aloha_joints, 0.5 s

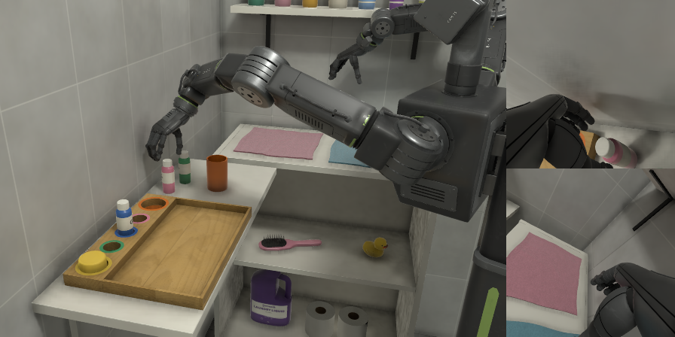R joints -3 130 10 113 110 -48 33, 482 -334 234, 0 0 -100, 100 0 0, 81, tips 13 -10 103, 18 89 104, 3 90 105, -11 90 102, -24 88 86. L joints 115 17 -137 59 95 -80 104, 664 265 110, 0 0 -100, -34 -94 0, 53, tips 13 -6 105, 18 -73 106, 4 -72 105, -11 -72 102, -23 -73 92. Torso joints 643. Base. Camera -192 1007 538, 56 -73 -39, -79 -62 2
[2.012, 0.296, -2.391, 1.027, 1.660, -1.397, 1.817, 0.66, 0.013, -0.006, 0.105, 0.018, -0.073, 0.106, 0.004, -0.072, 0.105, -0.011, -0.072, 0.102, -0.023, -0.073, 0.092, -0.045, 2.263, 0.178, 1.969, 1.916, -0.833, 0.575, 1.00, 0.013, -0.010, 0.103, 0.018, 0.089, 0.104, 0.003, 0.090, 0.105, -0.011, 0.090, 0.102, -0.024, 0.088, 0.086, 0.643, 0.000, 0.000, 0.000]

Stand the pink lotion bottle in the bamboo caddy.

[1.923, 0.301, -2.393, 1.046, 1.607, -1.337, 1.894, 0.14, 0.013, -0.027, 0.105, 0.018, -0.056, 0.106, 0.003, -0.054, 0.106, -0.011, -0.055, 0.102, -0.023, -0.058, 0.092, -0.046, 2.263, 0.178, 1.969, 1.916, -0.833, 0.575, 1.00, 0.013, -0.010, 0.103, 0.018, 0.089, 0.104, 0.003, 0.090, 0.105, -0.011, 0.090, 0.102, -0.024, 0.088, 0.086, 0.643, 0.000, 0.000, 0.000]
